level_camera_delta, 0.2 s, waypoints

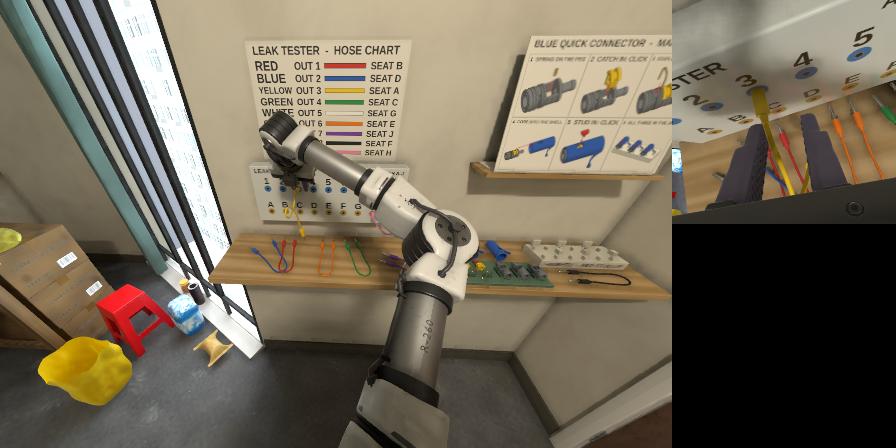R -107 264 621, 2 78 63, 99 8 -14, 28. Base. Camera 1366, 0 54 84, 100 0 0

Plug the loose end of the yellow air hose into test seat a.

R540522465483522521500 B500500500
